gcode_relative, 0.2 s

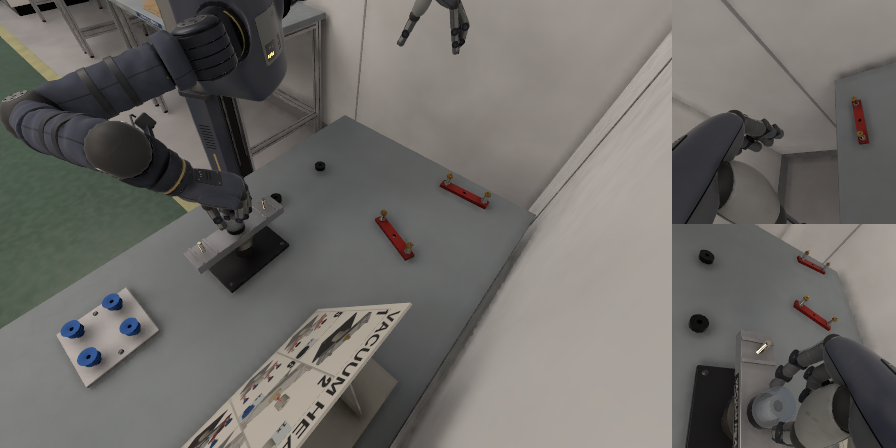R 221 -506 128, 0 0 -100, 83 55 0, 15, tips 4 25 125, 25 64 126, 7 45 69, -10 41 63, -22 40 56. L 523 -84 313, 0 0 -100, -100 0 0, 96, tips 15 12 123, 21 -106 124, 4 -106 125, -13 -107 122, -28 -104 102. Base. Camera 486 -830 587, -12 61 -78, 97 23 3

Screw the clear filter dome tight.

T1 G91 G1 X0.0 Y0.0 Z0.0 A0.0 B0.0 C0.0 S3.2
T1 M100 (thumb) 4.0 -0.1 0.0
T1 M100 (index) -2.6 0.7 0.1
